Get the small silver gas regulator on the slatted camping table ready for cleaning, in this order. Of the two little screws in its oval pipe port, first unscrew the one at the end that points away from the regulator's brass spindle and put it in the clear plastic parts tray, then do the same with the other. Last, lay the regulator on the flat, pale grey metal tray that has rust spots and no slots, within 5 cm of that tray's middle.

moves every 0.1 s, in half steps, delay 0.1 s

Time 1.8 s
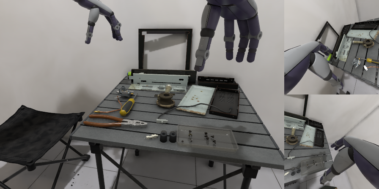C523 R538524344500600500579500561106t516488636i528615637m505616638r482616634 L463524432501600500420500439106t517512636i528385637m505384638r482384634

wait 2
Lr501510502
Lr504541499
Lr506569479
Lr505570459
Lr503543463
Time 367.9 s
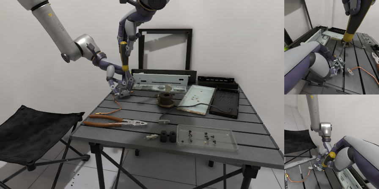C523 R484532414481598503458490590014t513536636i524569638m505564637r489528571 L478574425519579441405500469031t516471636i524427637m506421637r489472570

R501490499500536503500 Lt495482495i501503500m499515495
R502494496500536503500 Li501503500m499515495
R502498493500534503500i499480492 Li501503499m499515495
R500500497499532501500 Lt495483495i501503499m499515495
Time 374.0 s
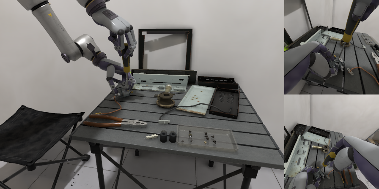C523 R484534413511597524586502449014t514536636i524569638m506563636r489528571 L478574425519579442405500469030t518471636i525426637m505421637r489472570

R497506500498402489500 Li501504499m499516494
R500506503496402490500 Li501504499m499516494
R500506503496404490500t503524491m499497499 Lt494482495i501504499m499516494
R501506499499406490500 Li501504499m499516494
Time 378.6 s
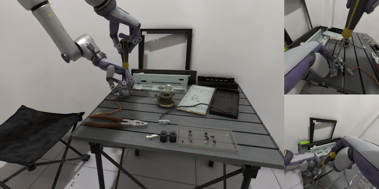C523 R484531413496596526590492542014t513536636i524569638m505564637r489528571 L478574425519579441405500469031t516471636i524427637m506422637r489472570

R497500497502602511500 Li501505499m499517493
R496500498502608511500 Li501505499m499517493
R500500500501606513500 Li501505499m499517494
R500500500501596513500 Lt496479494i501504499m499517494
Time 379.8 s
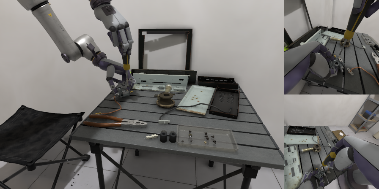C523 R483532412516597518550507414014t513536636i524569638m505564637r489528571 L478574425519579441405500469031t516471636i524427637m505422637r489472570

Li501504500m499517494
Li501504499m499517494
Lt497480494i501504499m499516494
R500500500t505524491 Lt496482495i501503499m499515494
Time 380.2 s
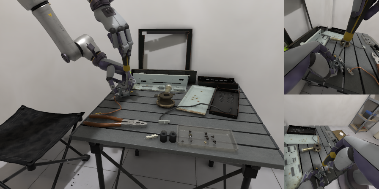C523 R483533412516597518550507414014t513536636i524569638m505564637r489528571 L478574425519579441405500469031t516471636i524427637m505422637r489472570

R499502499 Li501503499m499515494
R497506500 Lt497481495i501503500m499516495
R497508500 Li501504499m499516494
R500510500 Lt497480494i501504499m499516494
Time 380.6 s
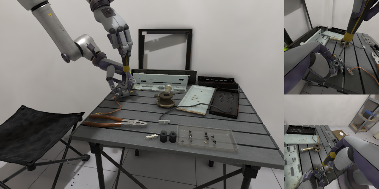C523 R483534412516597518551507414014t513536636i524569638m505564637r489528571 L478574425519579441405500469031t516471636i524427637m505422637r489472570

R500508500 Li501504499m499516494
Lt496481495i501504499m499516494
R500506500 Lt496481494i501505499m499517494
Lt496480494i501505499m499517494
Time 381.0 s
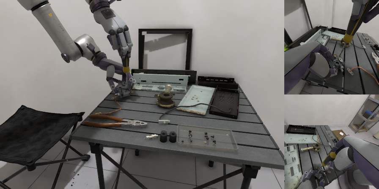C523 R483534412516597518551507414014t513536636i524569638m505564637r489528571 L478574425519579441405500469030t518471636i524426637m506421637r489472570

Li501505499m499517494
R500506500499484499500 Li501505499m499517494
R500506500499462496500 Li501505499m499517494
R500506500499438493500 Lt495481495i501505499m499517494
R503504500498420491500t504525491m500496499 Li501505499m499516494
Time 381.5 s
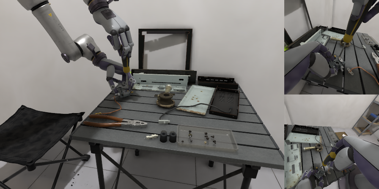C523 R483535412515597519562506421014t514536636i524569638m505563637r489528571 L478574425519579442405500469030t518471636i524426637m506421637r489472570

R503504500496404490500 Li501504499m499516494
R501506499498398489500 Lt494482495i501504499m499516494
R501504499498396489500 Li501504499m499516494
R501504501496396490500 Li501504499m499516494
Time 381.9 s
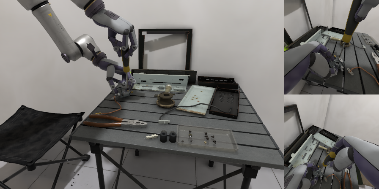C523 R484534413507596526597499478014t514536636i524569638m506563637r489528571 L478574425519579441405500469030t518471636i524426637m505421637r489472570

R501504501496396490500 Lt494483495i501504499m499516494
R501506499499402490500t503524491m500498499 Li501504499m499515494
R500506500499408490500 Li501504499m499515494
R501504501498416491500 Li501504499m499516494
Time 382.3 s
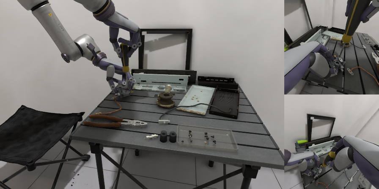C523 R484534413495597525585491551014t514536636i524569638m505563637r489528571 L478574425519579441405500469030t518471636i524426637m506421637r489472570

R501504501498422491500 Lt494482495i501504499m499516494
R501506501499428493500 Li501504499m499516494
R501506501500434494500 Li501504499m499516494
R500506500500440494500 Li501504499m499516494
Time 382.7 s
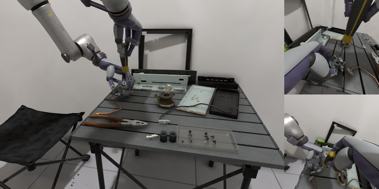C523 R484534414488598518541488590014t514536636i524569638m505563637r489528571 L478574425519579442405500469030t518471636i524426637m506421637r489472570

R499506499500444494500 Li501504499m499516494
R497506500500450494500 Li501504499m499516494
R500506500500452497500 Lt494481494i501504499m499516494
R499506501500456497500 Li501505499m499516494
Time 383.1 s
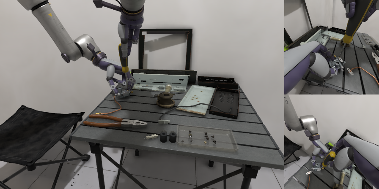C523 R483534414487599511500488599014t514536636i524570638m505563637r489528571 L478574425519579442405500469030t518471636i524426637m506421637r489472570

R500506500501462499500 Li501505499m499516494
R500506500501462499500 Li501505499m499517494
R500504500501462499500 Lt494480494i501505499m499517494
R499506499501464499500 Li501505499m499517494
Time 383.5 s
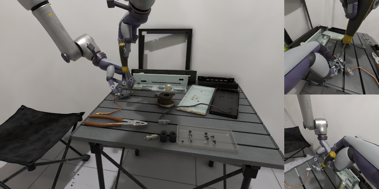C523 R483534414487599507469489595014t515536636i524570638m506564637r489528571 L478574425519579442405500469030t518471636i524426637m505421637r489472570

R497506500500466497500t502524492m500496499 Li501505499m499517494
R497506500499468499500 Li501505499m499517494
R500506497500480500500 Lt493480494i501505499m499517494
Lt493481494i501505499m499517494
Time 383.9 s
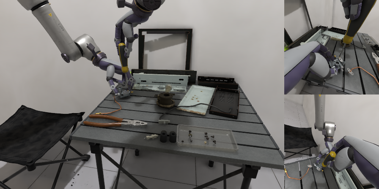C523 R483534414489599503446491584014t514536636i524570638m506563637r489528571 L478574425519579442405500469030t518471636i524426637m505421637r489472570

Rt502522492i499480493m500497499 Li501505499m499517494
Rt501521492i499481493 Li501505499m499516494
Rt501520493m500498499 Li501505499m499516494
R500498500499498501500 Li501504499m499516494
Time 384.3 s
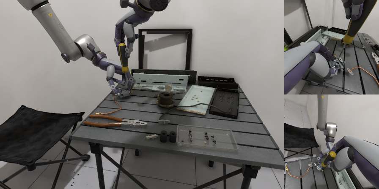C523 R483534414488599503444491582014t514536636i524570638m505564637r489528571 L478574425519579441405500469030t517471636i524427637m506421637r489472570

R499488501499500501500t501521493i499480493m500497499 Li501504499m499516494
R499486501501514501500t502522492i499479492m500496498 Li501504499m499516494
R501486501501530504500 Li501504499m499516494
R501490499501538504500 Lt495481494i501504499m499517494
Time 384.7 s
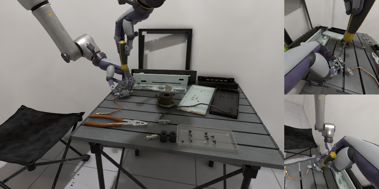C523 R483532414487599504450490586014t513536636i524569638m505564637r489528571 L478574425519579441405500469031t516471636i524427637m505421637r489472570

R503492497501538504500 Li501504499m499517494
R502498493500534503500 Lt496480494i501504499m499517494
R502500496500532503500t504523492m500495498 Li501504499m499517494
R497502500499532501500 Lt496479494i501505499m499517494
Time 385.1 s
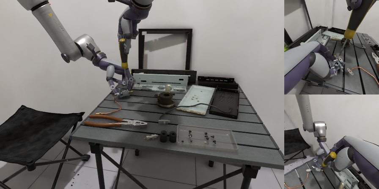C523 R483531413485598509476488596014t513536636i524569638m506564637r489528571 L478574425519579441405500469031t516471636i524427637m506422637r489472570

R499500501499530501500 Lt496478494i501505499
R500498500500534503500 Li501505499
R500498500500540503500 Li501505499
R499500501500540503500 Lt496479494i501505499m499517494
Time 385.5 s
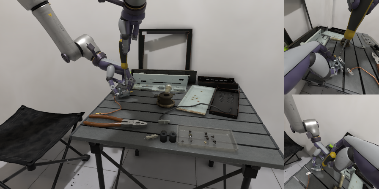C523 R483531413485598513502487599014t513536636i524569638m505564637r489528571 L478574425519579441405500469031t516471636i524427637m505421637r489472570

R499500501500540503500 Li501504499m499517494
R500498503498544504500 Lt496480494i501504499m499517494
R501498501500550506500 Li501504499m499516494
R501500501500552506500 Li501504499m499516494
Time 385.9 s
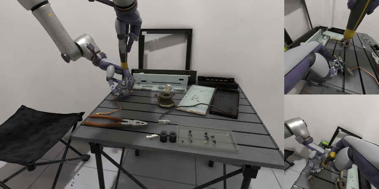C523 R483531413487598518534488593014t513536636i524569638m505564637r489528571 L478574425519579441405500469031t516471636i524427637m506422637r489472570

R499500499501552504500 Li501504499m499516494
R499500501500560506500 Lt497480494i501504499m499517494
R497500500500568506500 Li501504499m499517494
R497500497501572507500 Lt497479494i501504499m499517494
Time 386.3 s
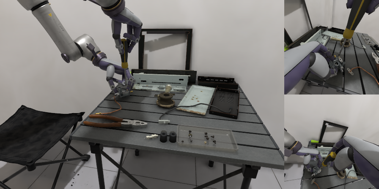C523 R484531413491597523571490570014t513536636i524569638m505564637r489528571 L478574425519579441405500469031t516471636i524427637m505421637r489472570

R500500497501582510500 Li501505499m499517493
R500500500501590510500 Li501505499m499517493
R497500500501598510500 Li501505499m499517493
R496500501501604510500 Li501505499m499517494
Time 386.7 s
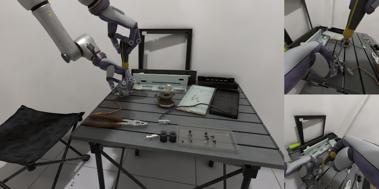C523 R483531412501596527599495513014t513536636i524569638m505564637r489528571 L478574425519579441405500469031t516471636i524427637m506422637r489472570

R497500500501606513500 Li501505499m499517494
R496500501501606513500 Li501505499m499517494
R497502500502602511500t505523492 Li501505499m499517494
R499502501501586510500 Lt498479494i501505499m499517494
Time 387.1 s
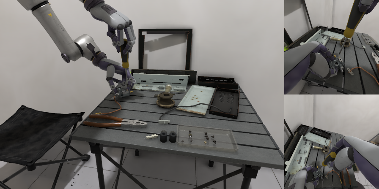C523 R482531412512597522579504438014t513536636i524569638m506564637r489528571 L478574425519579442405500469031t516471636i524427637m505422637r489472570

R501502501501560507500 Li501505499m499517494
R500506503500530503500 Li501504499m499517494
R501510501500508500500 Li501504499m499517494
R501512499 Li501504499m499517494
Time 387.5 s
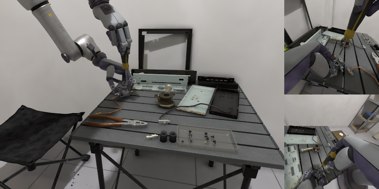C523 R482532412516597517551507414014t513536636i524569638m505564637r489528571 L478574425519579442405500469031t516471636i524427637m505422637r489472570

R501510499 Li501504499m499517494
Li501505499m499517494
Li501505499m499517494
Li501505499m499517494
Li501505499m499517494
Li501505499m499517494
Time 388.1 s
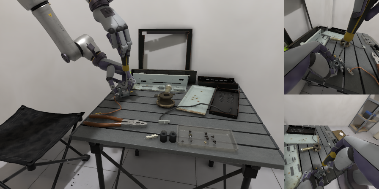C523 R482533412516597517551507414014t513536636i524569638m505564637r489528571 L478574425519579442405500469031t516471636i524427637m505422637r489472570

R500502500 Li501504499m499517494
R500506500 Li501504499m499517494
R500510500 Li501504499m499517494
R500510500 Li501504499m499517494
Li501505499m499517494
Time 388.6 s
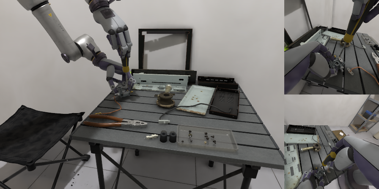C523 R482534412516597517551507414014t513536636i524569638m505564637r489528571 L478574425519579442405500469031t517471636i524427637m506422637r489472570

Li501505499m499517494
Li501505499m499517493
Li501505499m499517494
R500502500 Li501505499m499517494
R500496500 Li501505499m499517494
R500492500 Li501505499m499517494
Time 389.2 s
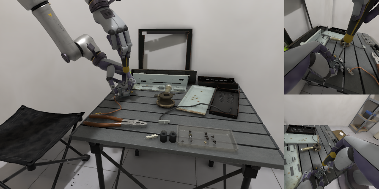C523 R482534412516597517551507414014t513536636i524569638m506564637r489528571 L478574425519579442405500469030t517471636i524427637m505422637r489472570

R500492500 Li501505499m499517494
R500496500 Li501505499m499517494
R500502500 Lt496480494i501504499m499517494
R500504500 Li501504499m499517494
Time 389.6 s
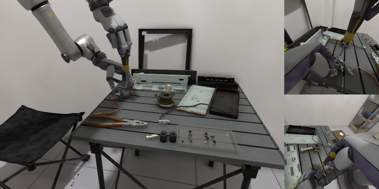C523 R482533412516597517551507414014t513536636i524569638m506564637r489528571 L478574425519579442405500469030t517471636i524427637m506422637r489472570

Li501504499m499517494
R500500500 Li501505499m499517494
Li501505499m499517494
Lt497479494i501505499m499517494
Li501505499m499517494
R501502499 Li501505499m499517494
R503504500 Li501505499m499517494
R503508500 Lt496480494i501505499m499517494
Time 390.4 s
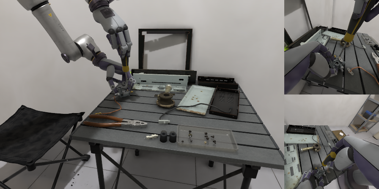C523 R482534412516597517551507414014t513536636i524569638m505564637r489528571 L478574425519579442405500469030t517471636i524427637m506422637r489472570

R500508500 Li501505499m499517494
Li501505499m499517494
Li501505499m499517494
R500506500 Li501505499m499517494
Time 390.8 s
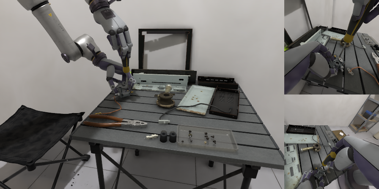C523 R483535412516597517551507414014t513536636i524569638m505564637r489528571 L478574425519579442405500469030t517471636i524427637m505421637r489472570

Li501505499m499517494
R500506500500494500500t506523492 Li501504499m499517494
R500506500500474497500 Lt495481495i501504499m499516494
R504504499499450496500 Li501504499m499516494
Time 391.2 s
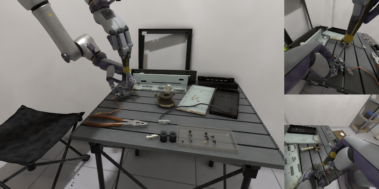C523 R483535412516597518554507416014t514536636i524569638m506564637r489528571 L478574425519579442405500469030t518471636i524426637m506421637r489472570

R501504499498428491500 Li501504499m499516494
R500504497498412489500 Li501504499m499516494
R503504497498402489500 Li501504499m499516494
R506504500496398490500t502524492m500497499 Lt495482495i501504499m499516494
